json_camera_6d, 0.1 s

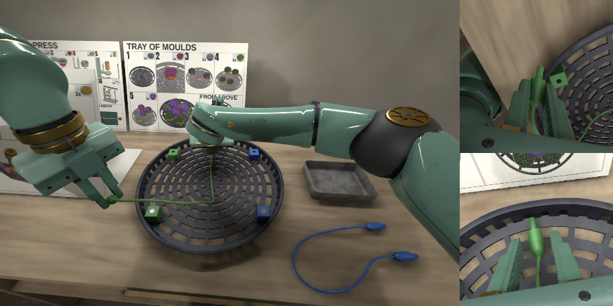R -50 -24 566, -4 18 98, 100 -4 4, 32. L -217 78 320, 10 79 61, 57 -55 61, 16. Base. Head 5 42. Camera 386, 0 -74 -67
{"right": {"position": [-0.050, -0.024, 0.566], "rotation": [-0.047, -0.983, 0.175, 0.998, -0.040, 0.043], "gripper": 0.032}, "left": {"position": [-0.217, 0.078, 0.320], "rotation": [-0.813, -0.292, 0.503, 0.574, -0.546, 0.611], "gripper": 0.016}, "base": [0.000, 0.000, 0.000], "head": [0.086, 0.732]}

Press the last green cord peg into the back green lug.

{"right": {"position": [-0.050, -0.022, 0.573], "rotation": [-0.042, -0.984, 0.176, 0.998, -0.034, 0.049], "gripper": 0.032}, "left": {"position": [-0.217, 0.078, 0.320], "rotation": [-0.813, -0.291, 0.504, 0.574, -0.546, 0.610], "gripper": 0.000}, "base": [0.000, 0.000, 0.000], "head": [0.086, 0.732]}
